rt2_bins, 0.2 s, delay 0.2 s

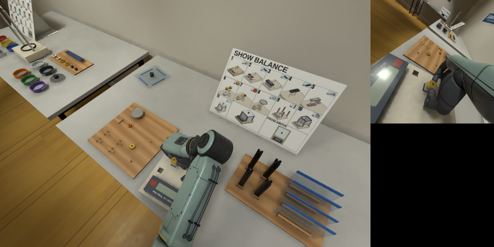R 479 336 51, -2 6 -100, -22 97 6, 8, tips 22 36 128, 24 75 130, 8 52 79, -13 50 71. Base. Camera 347 68 661, 34 50 -79, 80 -60 -3

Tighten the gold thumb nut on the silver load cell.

0 128 128 128 128 128 128 225 127 124 129 130 133 129 128 128 130 128 127 130 128 128 128
